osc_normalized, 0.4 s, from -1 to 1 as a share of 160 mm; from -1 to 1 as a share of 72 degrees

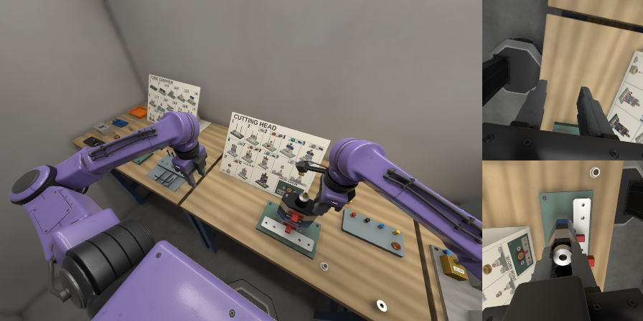R 430 -54 202, 0 0 -100, -99 -14 0, 25. L 335 334 200, 0 0 -100, 100 0 0, 42. Base. Camera 119 38 649, 59 33 -73, 49 -87 0

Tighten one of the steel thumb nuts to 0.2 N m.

[-0.003, 0.000, -0.002, 0.001, -0.002, -0.707, 0.73, 0.000, 0.000, 0.000, 0.000, 0.000, 0.000, 0.11, 0.000, 0.000, 0.000]
